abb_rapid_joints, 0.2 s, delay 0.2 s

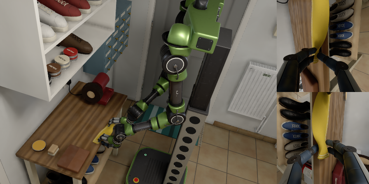R joints -61 2 63 -19 -53 59, 403 118 13, 85 19 -50, 49 10 87, 17, tips 0 -18 146, 12 15 147, -12 17 147. L joints 21 -20 87 6 -59 -37, 399 270 5, 75 -16 -64, -63 14 -77, 0, tips 0 -7 141, 12 -24 146, -12 -22 146. Torso joints 775. Camera -7 1241 1358, 17 -75 -65, -94 -31 11
T_ROB_R: MoveAbsJ [-61.1,2.2,63.0,-18.7,-52.9,58.5], vmax, fine, tool0;
T_ROB_R: g_MoveTo 16.9;
T_ROB_R: Set_thumb [0.0,-17.7,145.7];
T_ROB_R: Set_index [11.5,15.3,147.1];
T_ROB_R: Set_middle [-11.5,17.5,146.6];
T_ROB_L: MoveAbsJ [21.1,-19.7,86.7,6.4,-58.6,-36.5], vmax, fine, tool0;
T_ROB_L: g_MoveTo 0.0;
T_ROB_L: Set_thumb [0.0,-6.7,140.8];
T_ROB_L: Set_index [11.5,-23.7,145.6];
T_ROB_L: Set_middle [-11.5,-22.3,145.6];
Set_torso [775.5];

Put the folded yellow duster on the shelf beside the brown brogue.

T_ROB_R: MoveAbsJ [-61.1,2.3,62.5,-17.8,-53.0,58.1], vmax, fine, tool0;
T_ROB_R: g_MoveTo 0.0;
T_ROB_R: Set_thumb [0.0,-8.4,145.8];
T_ROB_R: Set_index [11.5,5.5,146.3];
T_ROB_R: Set_middle [-11.5,9.7,146.7];
T_ROB_L: Set_thumb [0.0,-10.8,138.5];
T_ROB_L: Set_index [11.5,-18.0,143.8];
T_ROB_L: Set_middle [-11.5,-15.5,143.5];
